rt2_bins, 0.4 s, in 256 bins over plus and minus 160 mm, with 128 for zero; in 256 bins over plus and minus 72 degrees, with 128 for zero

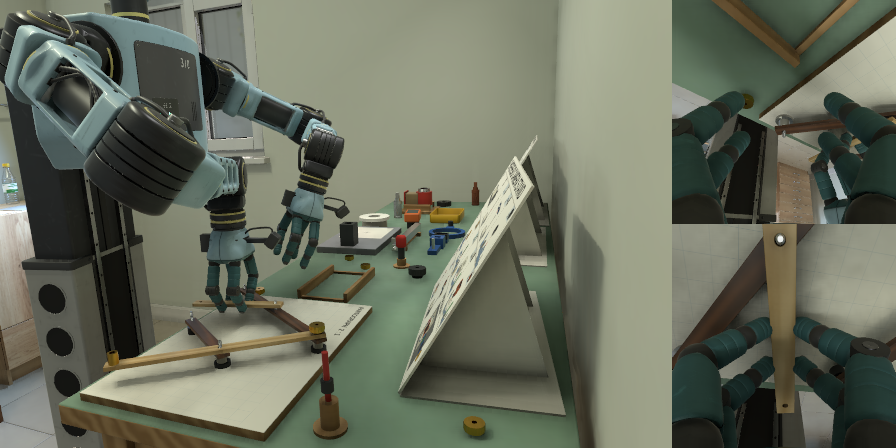R 227 -63 32, 0 -2 -100, -1 -100 2, 12, tips 19 -15 129, 19 13 129, -19 14 130, -19 -14 130. L 285 88 78, -32 -20 -93, 53 -85 0, 60, tips 19 38 131, 19 -38 131, -19 -37 132, -19 38 131. Base. Camera 585 -805 326, -22 96 -20, 98 21 -5

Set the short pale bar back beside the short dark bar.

0 128 125 131 126 133 134 255 128 128 128 128 128 128 128 128 128 128 128 128 128 128 128 128 128 128 118 128 128 128 128 128 128 128 128 128 128 128 128 128 128 128
